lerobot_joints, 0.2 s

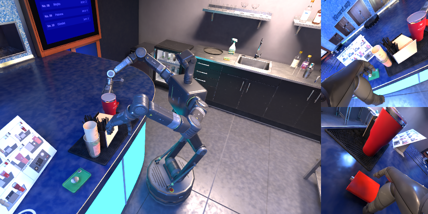R joints -50 138 22 82 -11 41 109, 527 -302 41, 0 0 -100, 56 83 0, 92, tips 15 -7 124, 23 97 127, 6 101 125, -10 40 66, -21 39 59. L joints 113 47 -76 57 100 -89 -19, 560 346 294, 0 0 -100, -83 56 0, 75, tips 15 -2 124, 21 -92 125, 4 -92 125, -12 -92 121, -28 -93 108. Torso joints 395. Base. Camera 674 1026 948, -34 -73 -59, -92 38 7
{"right_j1.pos": -49.9, "right_j2.pos": 137.7, "right_j3.pos": 21.8, "right_j4.pos": 82.2, "right_j5.pos": -11.1, "right_j6.pos": 40.5, "right_j7.pos": 109.1, "right_grip.pos": 95, "right_thumb_x.pos": 14.9, "right_thumb_y.pos": -7.2, "right_thumb_z.pos": 124.1, "right_index_x.pos": 22.9, "right_index_y.pos": 97.2, "right_index_z.pos": 126.8, "right_middle_x.pos": 6.3, "right_middle_y.pos": 101.4, "right_middle_z.pos": 125.2, "right_ring_x.pos": -9.7, "right_ring_y.pos": 40.2, "right_ring_z.pos": 66.2, "right_little_x.pos": -21.5, "right_little_y.pos": 38.9, "right_little_z.pos": 59.3, "left_j1.pos": 112.6, "left_j2.pos": 46.6, "left_j3.pos": -76.1, "left_j4.pos": 57.3, "left_j5.pos": 100.0, "left_j6.pos": -89.0, "left_j7.pos": -18.5, "left_grip.pos": 78, "left_thumb_x.pos": 14.7, "left_thumb_y.pos": -1.6, "left_thumb_z.pos": 124.4, "left_index_x.pos": 20.8, "left_index_y.pos": -91.7, "left_index_z.pos": 125.3, "left_middle_x.pos": 4.1, "left_middle_y.pos": -91.8, "left_middle_z.pos": 125.4, "left_ring_x.pos": -12.2, "left_ring_y.pos": -92.1, "left_ring_z.pos": 121.4, "left_little_x.pos": -27.6, "left_little_y.pos": -92.7, "left_little_z.pos": 107.9, "t1.pos": 395.2, "forward.pos": 0.0, "left.pos": 0.0, "turn_left.pos": 0.0}

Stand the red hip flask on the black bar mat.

{"right_j1.pos": -52.0, "right_j2.pos": 137.3, "right_j3.pos": 22.3, "right_j4.pos": 82.4, "right_j5.pos": -10.9, "right_j6.pos": 38.7, "right_j7.pos": 107.8, "right_grip.pos": 96, "right_thumb_x.pos": 14.8, "right_thumb_y.pos": -7.4, "right_thumb_z.pos": 124.1, "right_index_x.pos": 23.2, "right_index_y.pos": 101.8, "right_index_z.pos": 125.2, "right_middle_x.pos": 6.3, "right_middle_y.pos": 102.0, "right_middle_z.pos": 125.0, "right_ring_x.pos": -9.7, "right_ring_y.pos": 39.8, "right_ring_z.pos": 65.6, "right_little_x.pos": -21.1, "right_little_y.pos": 39.0, "right_little_z.pos": 59.2, "left_j1.pos": 112.6, "left_j2.pos": 46.7, "left_j3.pos": -76.1, "left_j4.pos": 57.4, "left_j5.pos": 100.0, "left_j6.pos": -89.0, "left_j7.pos": -18.5, "left_grip.pos": 78, "left_thumb_x.pos": 14.7, "left_thumb_y.pos": -1.4, "left_thumb_z.pos": 124.0, "left_index_x.pos": 21.4, "left_index_y.pos": -91.7, "left_index_z.pos": 125.6, "left_middle_x.pos": 4.1, "left_middle_y.pos": -91.5, "left_middle_z.pos": 125.1, "left_ring_x.pos": -12.2, "left_ring_y.pos": -92.1, "left_ring_z.pos": 121.4, "left_little_x.pos": -27.6, "left_little_y.pos": -93.1, "left_little_z.pos": 107.3, "t1.pos": 395.3, "forward.pos": 0.0, "left.pos": 0.0, "turn_left.pos": 0.0}
